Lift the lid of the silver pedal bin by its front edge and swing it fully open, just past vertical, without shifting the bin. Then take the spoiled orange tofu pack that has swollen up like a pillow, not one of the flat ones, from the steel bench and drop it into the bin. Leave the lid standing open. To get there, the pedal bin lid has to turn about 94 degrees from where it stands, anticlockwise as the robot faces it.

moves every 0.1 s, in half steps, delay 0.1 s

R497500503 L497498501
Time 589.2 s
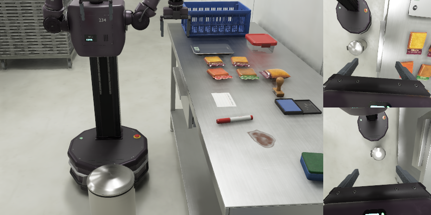C527 R428589646500600500600500505110e375537701 L516612661500600500600500505110e513547737

R497504497503500497500 L508500497496500499500
R494510487509498493500e479504471 L521502489493498497500
R492522471516494485500e462512443 L538504478487494495500
R489534457524492477500 L555504468481492493500
R487546444532490467500 L574506458479488492500
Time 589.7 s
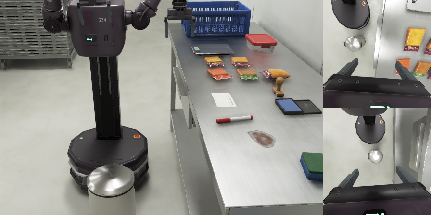C527 R427594640510599512599488508110e367539689 L524613656503600491600497509110e517550738

R484556436537490460500 L587508452478484490500
R480566430539492455500 L593510452480480486500
R480572430536492452500 L597506454480478484500
R476580433531496452500 L598504456482474485500
R476584439527498451500 L599504459484470485500
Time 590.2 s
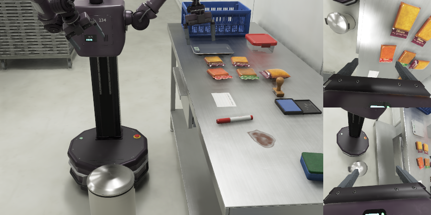C527 R422613620546576546584446504110e350561660 L550615642518595475595490529110e523555734

R476588444525502452500 L602504462487466484500e507502453
R477592448520506454491 L602504464489464485500e504500444
R476598457516510457500 L602506468490460486500e505504438
R475602465512512462484 L602508473490456488500e507508432
R475606471509516465500 L603510477488454487500e506514429
